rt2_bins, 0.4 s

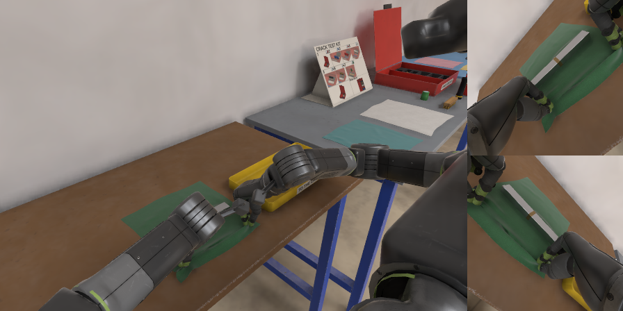R 475 -9 816, 0 -2 -100, 98 18 0, 0, tips 14 39 125, 23 48 125, 3 48 126, -9 41 57, -21 41 52. L 476 184 815, 0 4 -100, -99 16 1, 0, tips 16 -43 125, 23 -47 125, 7 -47 125, -10 -40 58, -21 -40 53. Base. Camera 46 420 1353, 65 -58 -50, -67 -75 0

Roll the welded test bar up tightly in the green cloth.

0 130 129 134 128 128 128 255 128 128 128 128 128 128 128 128 128 127 129 128 128 129 127 130 128 133 128 128 128 255 128 128 128 128 129 128 128 128 128 127 127 128 128 127 127 128 128 128
